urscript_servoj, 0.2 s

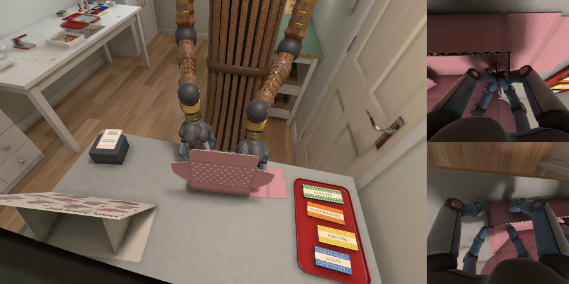R joints -27 -7 9 99 7 -76 -33, 532 -73 48, 23 18 -96, 60 74 28, 72, tips 0 -45 179, 45 0 179, 1 46 180, -45 0 179. L joints 0 -7 -15 95 -14 -61 -22, 603 145 42, 49 7 -87, -68 66 -33, 3, tips 0 12 173, 8 -2 173, -2 -10 173, -11 4 174. Torso joints 616. Base. Camera 1044 72 751, -65 -11 -75, -21 98 3
servoj([-0.4767, -0.1201, 0.1592, 1.7271, 0.1196, -1.3304, -0.5706]) # right
rq_move(161) # right
set_thumb([0.000, -0.045, 0.179]) # right
set_index([0.045, 0.000, 0.179]) # right
set_middle([0.001, 0.046, 0.180]) # right
set_ring([-0.045, 0.000, 0.179]) # right
servoj([-0.0038, -0.1215, -0.2533, 1.6524, -0.2522, -1.0629, -0.3848]) # left
rq_move(251) # left
set_thumb([0.000, 0.012, 0.173]) # left
set_index([0.008, -0.002, 0.173]) # left
set_middle([-0.002, -0.010, 0.173]) # left
set_ring([-0.011, 0.004, 0.174]) # left
set_torso([0.616])
set_base([0.000, 0.000, 0.0000])

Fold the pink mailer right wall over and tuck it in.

servoj([-0.4767, -0.1178, 0.1593, 1.7244, 0.1171, -1.3330, -0.5695]) # right
rq_move(167) # right
set_thumb([0.000, -0.042, 0.179]) # right
set_middle([0.000, 0.044, 0.179]) # right
set_ring([-0.046, 0.000, 0.179]) # right
servoj([-0.0033, -0.1222, -0.2524, 1.6496, -0.2480, -1.0588, -0.3868]) # left
rq_move(255) # left
set_thumb([0.000, 0.000, 0.165]) # left
set_index([-0.011, -0.001, 0.159]) # left
set_middle([0.000, 0.010, 0.159]) # left
set_ring([0.010, 0.001, 0.159]) # left
set_base([0.000, 0.000, 0.0001])
